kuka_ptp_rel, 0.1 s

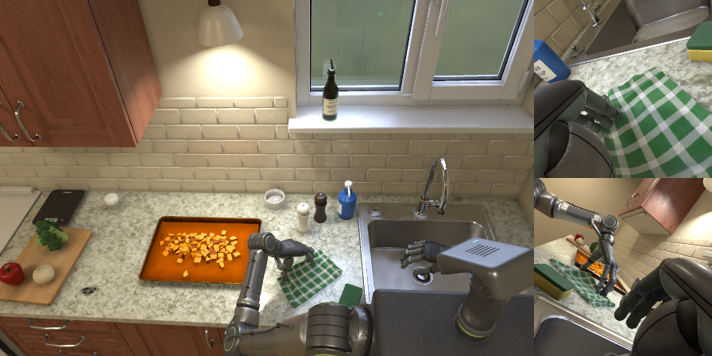R joints 14 4 101 74 -82 -62, 545 -39 988, 11 60 -79, 15 78 61, 40, tips 18 26 148, 25 84 149, 5 84 149, -15 85 145, -33 88 130. L joints 13 36 97 67 -82 -40, 562 365 930, -5 -8 -100, -60 80 -4, 114, tips 18 11 147, 26 -123 149, 4 -123 149, -15 -124 145, -33 -122 123. Torso joints 875. Camera -384 311 2292, 73 11 -68, 9 -99 -7

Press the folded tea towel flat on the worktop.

R: GRIP(40.1)
L: PTP_REL {A1 0.22, A2 0.54, A3 0.77, A4 0.42, A5 -0.36, A6 0.92}
L: GRIP(114.0)
